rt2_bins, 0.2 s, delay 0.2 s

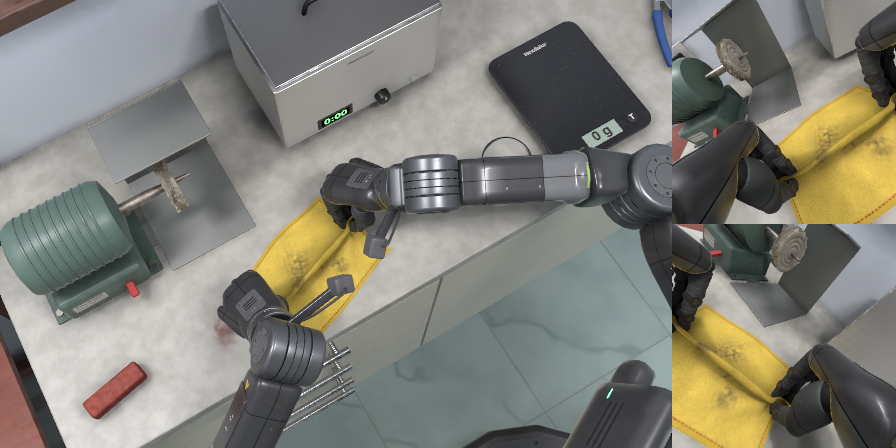R 616 88 15, -3 12 -99, 88 47 3, 1, tips 16 30 124, 21 44 123, 5 46 124, -12 47 122, -28 49 109. L 558 245 16, 5 -11 -99, -97 -23 -3, 0, tips 15 -29 124, 21 -43 123, 4 -44 124, -12 -47 122, -28 -49 109. Camera 244 265 1103, 32 -14 -94, -50 -87 -4

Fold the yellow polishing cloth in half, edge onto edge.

0 129 125 149 129 127 127 253 128 128 128 128 128 128 128 127 128 128 128 128 128 128 128 132 124 151 129 126 124 255 128 128 128 128 128 128 128 128 128 128 128 128 128 128 128
